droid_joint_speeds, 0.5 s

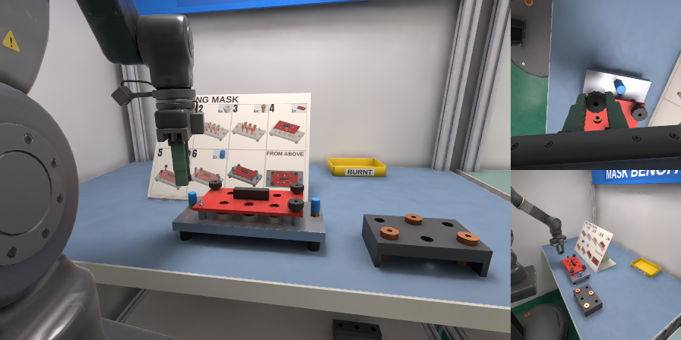R joints -19 21 114 -1 45 -93, 393 46 123, 0 -1 -100, 92 38 0, 25. Torso joints 477. Base. Camera -9 -212 265, 92 28 -28, 28 -96 -2

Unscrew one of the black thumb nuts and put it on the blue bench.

[-0.44, 0.31, 0.01, 0.02, -0.32, 2.38, 1.00, 0.000, 0.000, 0.000, 0.000]
